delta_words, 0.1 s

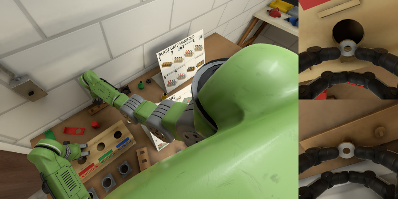R -312 772 451, -4 99 13, -95 0 -31, 17, tips 19 -18 131, 18 15 132, -18 6 130, -18 -6 130. L -353 714 98, -5 99 13, -95 0 -31, 16, tips 18 15 131, 18 -17 130, -18 -6 130, -18 6 130. Base. Camera 810, 0 86 50, 100 0 0

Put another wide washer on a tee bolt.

R right 1 up 22 near 1 close 15t500505498i500491496m500496497r500504498 L right 12 up 6 near 15 tipnear 1 tipright 1 close 15t500497498i500505497m500505497r500494497 B500500500
